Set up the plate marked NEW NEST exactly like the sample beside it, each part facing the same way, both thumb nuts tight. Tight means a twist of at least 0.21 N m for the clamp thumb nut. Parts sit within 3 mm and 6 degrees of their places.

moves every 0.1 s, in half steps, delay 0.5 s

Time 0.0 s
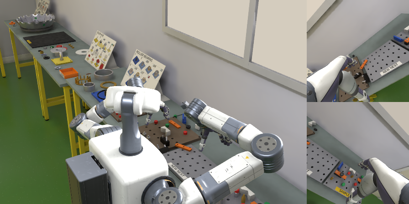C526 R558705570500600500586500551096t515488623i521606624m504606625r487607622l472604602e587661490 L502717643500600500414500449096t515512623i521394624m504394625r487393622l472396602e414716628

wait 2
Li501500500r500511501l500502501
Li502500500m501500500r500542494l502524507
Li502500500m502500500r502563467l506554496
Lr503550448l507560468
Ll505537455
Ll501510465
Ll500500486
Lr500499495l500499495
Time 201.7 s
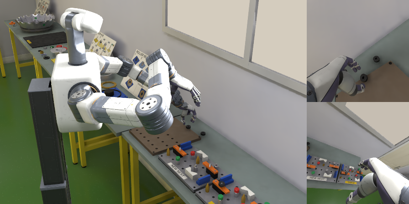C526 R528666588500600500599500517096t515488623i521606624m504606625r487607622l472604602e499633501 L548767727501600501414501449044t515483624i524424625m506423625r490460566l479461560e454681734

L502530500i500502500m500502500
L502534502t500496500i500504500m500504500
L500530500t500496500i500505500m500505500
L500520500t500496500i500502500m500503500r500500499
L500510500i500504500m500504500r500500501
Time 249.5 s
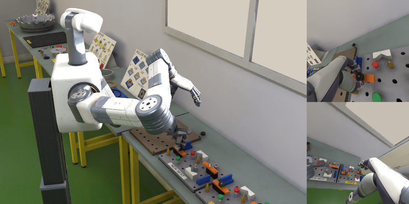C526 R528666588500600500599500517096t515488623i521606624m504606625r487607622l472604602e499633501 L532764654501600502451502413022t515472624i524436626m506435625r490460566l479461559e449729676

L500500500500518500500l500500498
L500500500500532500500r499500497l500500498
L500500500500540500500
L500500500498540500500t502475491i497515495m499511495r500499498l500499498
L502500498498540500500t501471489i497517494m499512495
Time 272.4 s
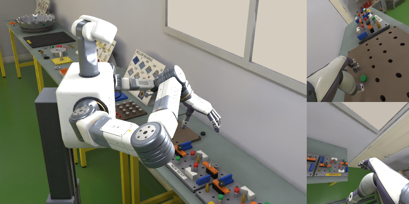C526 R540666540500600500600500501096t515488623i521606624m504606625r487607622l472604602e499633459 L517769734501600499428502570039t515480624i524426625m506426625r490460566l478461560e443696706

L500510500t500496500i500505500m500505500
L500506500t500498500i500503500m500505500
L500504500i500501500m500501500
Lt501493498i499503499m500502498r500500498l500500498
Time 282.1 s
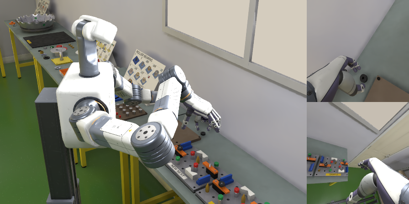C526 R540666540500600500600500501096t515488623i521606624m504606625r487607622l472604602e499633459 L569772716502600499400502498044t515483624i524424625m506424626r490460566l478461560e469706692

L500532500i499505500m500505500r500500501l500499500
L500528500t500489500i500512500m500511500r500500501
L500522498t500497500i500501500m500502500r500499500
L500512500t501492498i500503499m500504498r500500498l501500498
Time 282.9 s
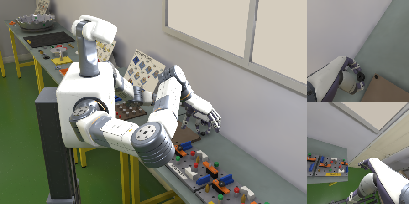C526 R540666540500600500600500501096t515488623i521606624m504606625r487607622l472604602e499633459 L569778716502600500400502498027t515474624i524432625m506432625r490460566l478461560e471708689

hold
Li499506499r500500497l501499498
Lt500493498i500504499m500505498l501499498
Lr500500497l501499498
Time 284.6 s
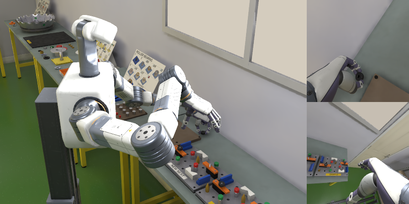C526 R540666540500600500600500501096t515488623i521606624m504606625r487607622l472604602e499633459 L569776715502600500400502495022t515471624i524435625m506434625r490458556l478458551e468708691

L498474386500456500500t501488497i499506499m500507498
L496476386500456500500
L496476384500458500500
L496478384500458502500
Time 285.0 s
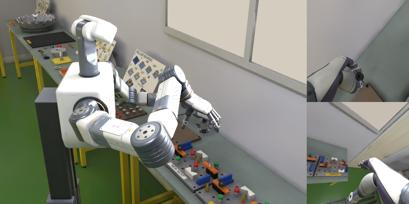C526 R540666540500600500600500501096t515488623i521606624m504606625r487607622l472604602e499633459 L569766699502600501404502473021t515471624i524435625m506435625r490458556l478458551e462713688

L498478382500458502500
L498478384500458502500
L498478382500460500500
L496478380500458502500e552506411
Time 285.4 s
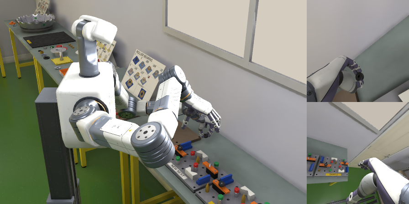C526 R540666540500600500600500501096t515488623i521606624m504606625r487607622l472604602e499633459 L568762680502600501413502450021t515471624i523435625m506435625r490458556l478458551e463720678

L496478382500458502500e558494421
L498482384500458502500e556490417
L498488384500460502500
L498500392500462502500
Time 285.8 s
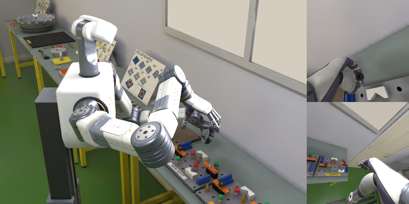C526 R540666540500600500600500501096t515488623i521606624m504606625r487607622l472604602e499633459 L567757659502600501431502428021t515471624i523436625m506435625r490458556l478458551e470727661

L498514412500468500500e528486421
L497526444500478500500e519488458
L499526474500486500500e514490488
L500520494e508496504
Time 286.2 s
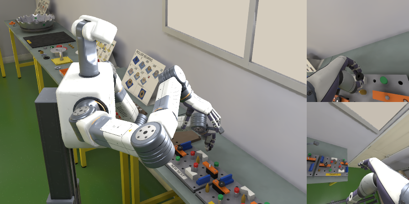C526 R540666540500600500600500501096t515488623i521606624m504606625r487607622l472604602e499633459 L567753634502600502456502410021t515471624i523436625m506435625r490458556l478458551e482727640

Lt500493499i500504499m500505499
L500504500
hold
Li499503499m500504498r500499500
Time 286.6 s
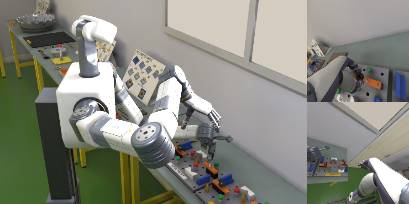C526 R540666539500600500600500501096t515488623i521606624m504606625r487607622l472604602e499633459 L566756618501600502474502403021t515471624i523436625m506435625r490458556l478458551e486724629

Lt501494498i499502499m500503498
Lt501495499m500503499r500500501
Ll500500501
Lt500492498i500503499m500504499
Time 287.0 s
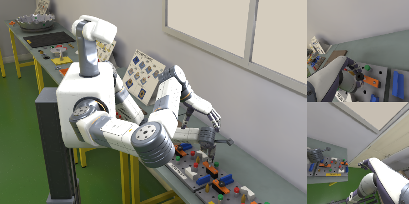C526 R540666540500600500600500501096t515488623i521606624m504606625r487607622l472604602e499633459 L566758618501600502476502403022t515472624i524436625m506435626r490458556l478458551e486724630

L500502502t500490497
L502506504498500500500i500504499m500505498r500500499l500500499
L502512506r500499499
L502514504498500498500t501491498i499505499m500506498
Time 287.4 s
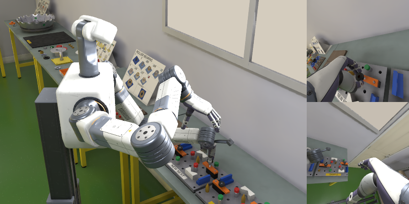C526 R540666540500600500600500501096t515488623i521606624m504606625r487607622l472604602e499633459 L566758618501600502476502403022t515472624i523436625m506435625r490457556l478458551e486724630

L500514502
L500514500
L500514500
L498516500t501489498
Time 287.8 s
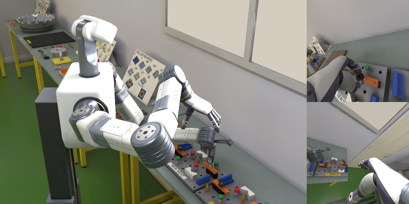C526 R540666540500600500600500501096t515488623i521606624m504606625r487607622l472604602e499633459 L566758619501600501476501403021t515472624i524436625m506435625r490458557l478458552e486724630

L500510500t501490498i499504499
L500506500m500505498
hold
Lt500492498i500503499m500504499
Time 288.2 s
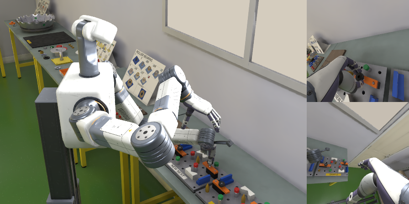C526 R540666540500600500600500501096t515488623i521606624m504606625r487607622l472604602e499633459 L566761619502600501476501403021t515472624i524436625m506435625r490457556l478458551e485725630

hold
Ll501500500
Li499502500
L500502500500508500500t501489497i499503499m500505498
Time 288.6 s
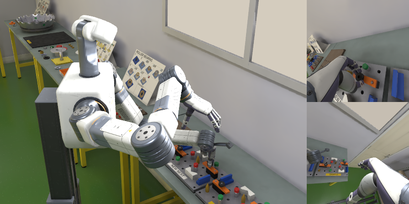C526 R540666540500600500600500501096t515488623i521606624m504606625r487607622l472604602e499633459 L566763619502600501476501403021t515472624i523436625m506436625r490457556l478458551e485725630

L500500502500544502500t501486497i499505499m500506498
L500500502502584502500t501487497
L498500502502612502500t501486497i499506499e454514615
L498500502502620500500t500485496m499507498
L500500502500620500500
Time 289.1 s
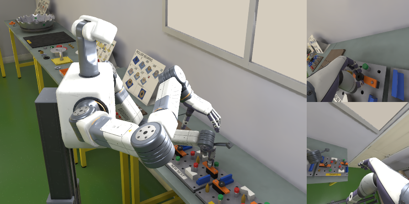C526 R540666540500600500600500501096t515488623i521606624m504606625r487607622l472604602e499633459 L566763619502600501476501403022t515472624i524436625m507435625r490457556l478458551e485725630

L500500502498622500500
L500500502498622500500e490452628
L500500502498620500500
L502500504498616500500
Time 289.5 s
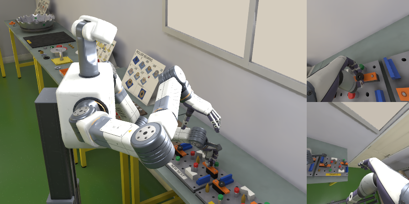C526 R540666540500600500600500501096t515488623i521606624m504606625r487607622l472604602e499633459 L566763619501600501423502437021t517472624i523436625m507436625r490457556l478458551e478727648

L502500504496612500500
L502500504496606500500t498486496i499507498
L502500502498602500500
L502502502498602500500e568434515
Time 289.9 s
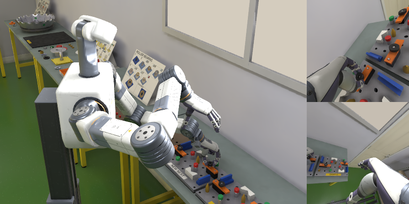C526 R540666540500600500600500501096t515488623i521606624m504606625r487607622l472604602e499633459 L566763619501600501401501511021t516471624i523436626m506436626r490457556l478458551e475720671

L502500502498606500500
L504500502498608500500e577460463
L504500500498614502500
L504500500498618502500
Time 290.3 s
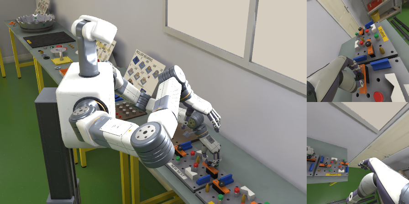C526 R540666540500600500600500501096t515488623i521606624m504606625r487607622l472604602e499633459 L566763619501600500431501573020t516471624i523436625m506436626r490457556l478458551e482708682

L502500498498620502500
L502500498500620500500
L502500498500620500500
L502498498500608502500t499491498i500504499m500505498
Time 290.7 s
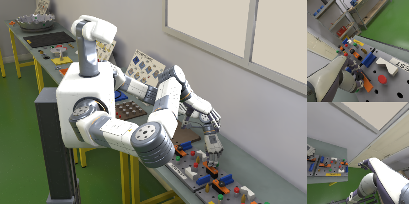C526 R540666540500600500600500501096t515488623i521606624m504606625r487607622l472604602e499633459 L566763619501600499486501599020t515471624i523436625m506436626r490457556l478458551e492701681

L502498498502566502500t500498500i500501500m500501500
L502498498502524502500t500502500i500498500m500499500
L500500500502494500500t500503500i499496500m500496500
L500500500500474500500t499506500i500493500m500493500r500501501l500500501
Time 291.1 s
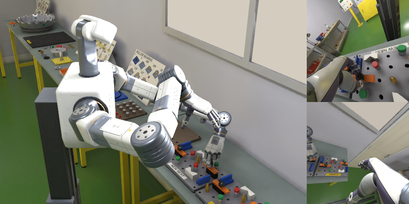C526 R540666540500600500600500501096t515488623i521606624m504606625r487607622l472604602e499633459 L566763619500600498567502574020t515471624i523436625m506435626r490457556l478458551e512693657

L500500500500438500500t499507500i500493500m500493500r500502503l500500503e466522577
L500500500500404500500t499504500i500496500m500496500r500503504l500501503
L498500502500382500500t500501500r500502506l501502505
L498500502500380500500l500501503
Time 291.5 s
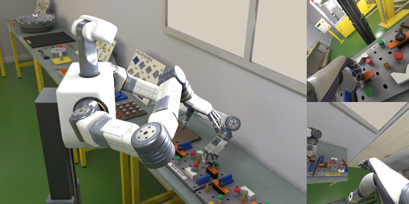C526 R540666539500600500600500501096t515488623i521606624m504606625r487607622l472604602e499633459 L566763619498600499585502553024t516473625i524434626m506434626r490457556l478458551e517690647

L500498502500378500500r500500504l500500503e412528606
L500498500498382498500l500500502
L500498498498390498500r500500502
L500500498498400498500e437514549
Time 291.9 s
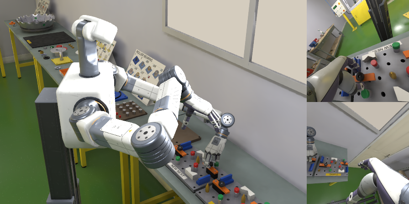C526 R540666540500600500600500501096t515488623i521606624m504606625r487607622l472604602e499633459 L566763619499600499545501589037t515479625i523428626m506427626r490460561l478460555e507696664

L500500500500406498500r500500501l501500501
L500500500500408498500
L500500498500410498500l500501501
L500500498500406498500l500501501e460554475
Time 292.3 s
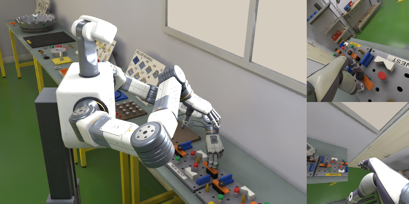C526 R540666540500600500600500501096t515488623i521606624m504606625r487607622l472604602e499633459 L566763619500600499470501596036t515479625i523428626m506427626r490460565l478460558e492700682

L500500498500398498500
L500500498500390498500
L502500500500382500500
L502500500502380500500
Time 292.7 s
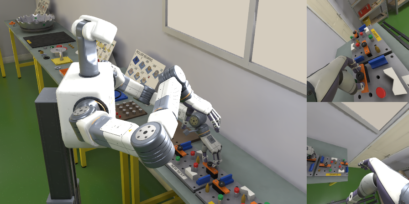C526 R540666540500600500600500501096t515488623i521606624m504606625r487607622l472604602e499633459 L566763619501600499421501562036t515479625i523428626m506427626r490460566l479460559e484704686

L500500500502378500500e520548380
L500502498504378500500
L500500498502378502500
L498500498502380502500
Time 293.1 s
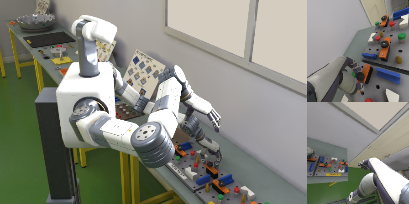C526 R540666540500600500600500501096t515488623i521606624m504606625r487607622l472604602e499633459 L566763619502600499400502497036t515479625i523428626m506427626r490460566l479461560e478717674

L498500498502380502500e554484377
L498502496502390504500
L500498498502402502500
L500498498502414502500t500495500i500504500m500505500e534470391
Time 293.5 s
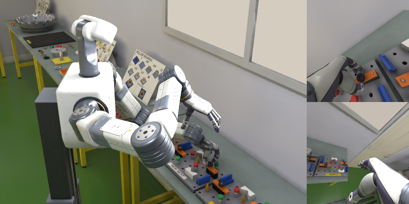C526 R540666540500600500600500501096t515488623i521606624m504606625r487607622l472604602e499633459 L567763619502600500425502434036t515479625i523428626m506427626r490460566l479461560e480723657

L498498498502444502500t500494500i500506500m500506500
Lt500494500m501506500
L496502500t500495500i500506500m501506500
Lt499500500i500506500m500506500
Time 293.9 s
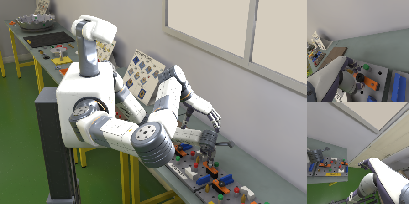C526 R540666540500600500600500501096t515488623i521606624m504606625r487607622l472604602e499633459 L566763619501600501491501400036t515479625i523428626m506427626r490460566l479461560e489722635

Li500506499m500506499
Lt499496499i500501499m500502499
Lt500489497i500502499m500503498r500500499l500500499
L500500498500518500500t501483496i500504499m499504498r500500497l501500497
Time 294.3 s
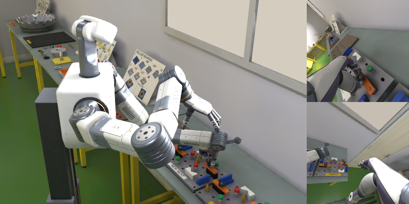C526 R540666539500600500600500501096t515488623i521606624m504606625r487607622l472604602e499633459 L566763619500600502523502403025t516474625i523433626m506434626r490460566l479461560e494718621

L502498500500558500500t501482495i499507498m499507497e479522568
L500500502500596500500r500500497l501499497e462534609
L498500504500618500500t501485496m500508497r500500497l501499497
L498502502498622500500i499508498
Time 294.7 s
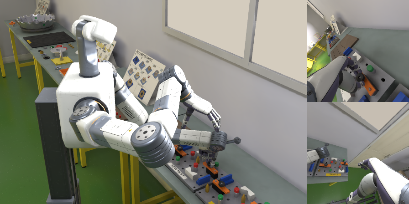C526 R540666540500600500600500501096t515488623i521606624m504606625r487607622l472604602e499633459 L566763619500600502523502403022t515474625i524437625m507437626r490460566l479461560e494718621

L498500502498622500500t500485496r500500497l500500498
L500500502500620500500
L500500502500622500500r500499497l500500498
L500500502500622500500
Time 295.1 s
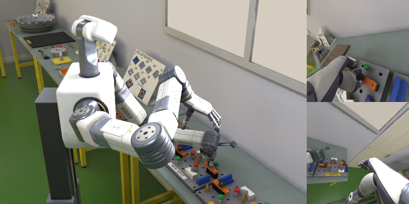C526 R540666540500600500600500501096t515488623i521606624m504606625r487607622l472604602e499633459 L566763619501600502472502404020t516472624i524437625m506437625r490460562l479460556e488723636

L500500502498620500500
L500500500498618500500r500499499l500499499e504436608
L500500500498616500500
L500502502498612500500
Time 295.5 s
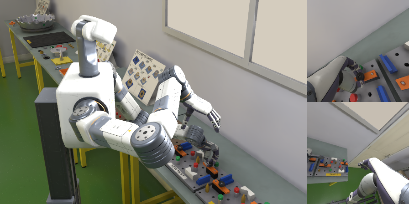C526 R540666540500600500600500501096t515488623i521606624m504606625r487607622l472604602e499633459 L566763619501600501412502453020t516472625i524437625m506438625r490460559l479460553e478724659

L500502502496604502500r499499499l500499499
L502502504498596502500
L502500504498594502500
L502500502498596500500
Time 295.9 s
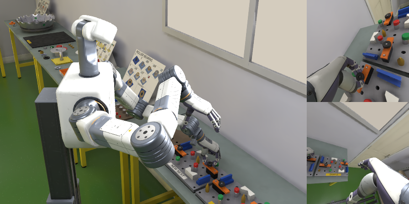C526 R540666540500600500600500501096t515488623i521606624m504606625r487607622l472604602e499633459 L566763619501600501404501528020t516472624i524437626m506437625r490459557l479459552e478713679

L500500500498598500500
L500500500498606500500
L500500500498614502500
L502500500498620502500
